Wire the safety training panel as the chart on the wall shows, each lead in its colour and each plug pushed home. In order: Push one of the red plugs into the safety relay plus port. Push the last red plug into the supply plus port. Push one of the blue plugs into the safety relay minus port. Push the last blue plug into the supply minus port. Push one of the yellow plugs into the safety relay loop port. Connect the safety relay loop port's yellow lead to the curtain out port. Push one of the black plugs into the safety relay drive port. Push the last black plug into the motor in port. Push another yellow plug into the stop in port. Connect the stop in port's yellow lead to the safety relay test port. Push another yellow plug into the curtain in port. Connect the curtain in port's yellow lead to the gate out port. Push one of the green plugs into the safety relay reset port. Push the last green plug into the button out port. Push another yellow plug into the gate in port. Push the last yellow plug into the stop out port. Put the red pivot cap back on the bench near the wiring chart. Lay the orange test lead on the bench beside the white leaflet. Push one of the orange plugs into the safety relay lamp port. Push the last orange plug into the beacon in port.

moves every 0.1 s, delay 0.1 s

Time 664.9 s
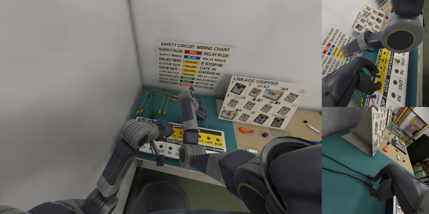C552 R564669360502600508597500476012t515528625i515566626m507543574r490540566l479539560e532626284 L502633308491598515416501445024t515473624i524434625m506434626r490460566l479461560e448634245 E489552

R500499499500500500500
hold
R500500499
R501506498500498500500
R501513497500495500500
R501513497
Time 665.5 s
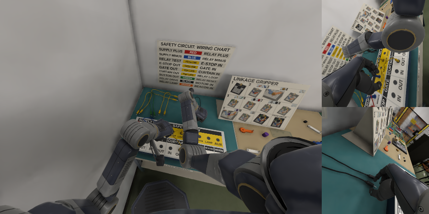C552 R564672360502600508598500478012t515528625i515566626m507543574r490540566l479539560e533627282 L502633308491598515416501445024t515473624i524434625m506434626r490460566l479461560e448634245 E489552

R500509498t500505500i500495500
R500504499t500506500i500494500
R499504499i500493500
R499505499t500506499i501492499
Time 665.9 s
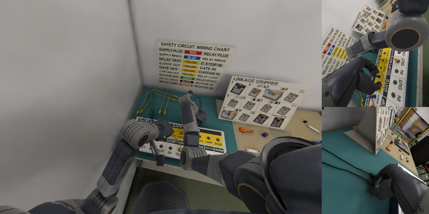C552 R565674360502600508598499480006t515532625i515564626m507543574r490540566l479539560e534627282 L502633308491598516416501445024t515473624i524434625m506434626r490460566l479461560e448634246 E489552

Rt499505500i501491499
R498505499t499505500i501490499
Rt500500499i501495499
Rt501504498i502491497m500500499r500500499l500501499
